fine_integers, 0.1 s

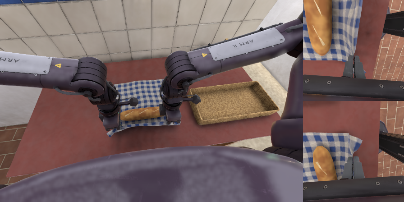R 304 -109 96, -16 0 -99, -99 -1 16, 2. L 305 111 100, -16 0 -99, -99 -1 16, 2. Base. Camera 122 -8 595, 51 -6 -86, -13 -99 0
30415,-10883,9608,21512,-21263,-1757,246,30526,11141,10030,21488,-21208,-1737,242,0,0,0

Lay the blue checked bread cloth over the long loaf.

33948,-10897,11391,21535,-21250,-1682,0,34283,11091,11894,21538,-21264,-1681,34,5,-3,-3
